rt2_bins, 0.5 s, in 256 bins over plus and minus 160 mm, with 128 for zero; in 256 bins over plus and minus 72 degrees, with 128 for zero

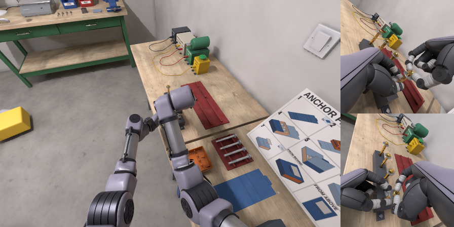R 658 -192 899, 0 1 -100, 87 -50 0, 1, tips 15 34 108, 22 56 109, 5 45 62, -12 42 57, -28 39 51. L 661 -185 871, -24 -96 -16, -97 25 0, 4, tips 15 -37 124, 21 -56 125, 5 -57 125, -12 -43 56, -28 -40 51. Base. Head -16 52. Camera 233 -20 1457, 60 -17 -78, -27 -96 0

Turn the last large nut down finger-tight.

0 126 131 129 128 127 29 255 128 128 128 128 128 128 128 128 128 128 129 127 128 128 128 128 128 128 128 128 128 255 128 128 128 128 128 128 128 128 128 128 128 128 128 128 128 128 128 128 128 128
